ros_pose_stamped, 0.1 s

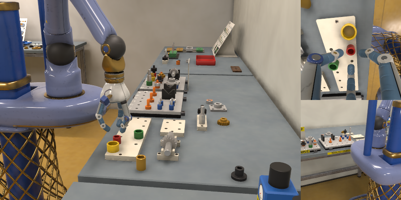R 334 -252 59, 0 0 -100, -82 57 0, 38, tips 0 -27 146, 23 14 146, -23 14 146. Base. Camera 578 -1182 446, -14 94 -30, 99 14 -1
pose: {position: {x: 0.3337, y: -0.2521, z: 0.0589}, orientation: {x: -0.464, y: 0.886, z: 0.002, w: 0.000}}
gripper: {position: 0.0384}
thumb: {thumb_x: 0.0000, thumb_y: -0.0272, thumb_z: 0.1465}
index: {index_x: 0.0232, index_y: 0.0140, index_z: 0.1461}
middle: {middle_x: -0.0234, middle_y: 0.0141, middle_z: 0.1463}
base: {forward: 0.0000, left: 0.0000, turn_left: 0.000}

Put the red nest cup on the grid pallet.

pose: {position: {x: 0.3337, y: -0.2522, z: 0.0562}, orientation: {x: -0.464, y: 0.886, z: 0.002, w: 0.000}}
thumb: {thumb_x: 0.0000, thumb_y: -0.0270, thumb_z: 0.1465}
index: {index_x: 0.0232, index_y: 0.0135, index_z: 0.1461}
middle: {middle_x: -0.0229, middle_y: 0.0137, middle_z: 0.1462}
base: {forward: 0.0000, left: 0.0001, turn_left: 0.000}
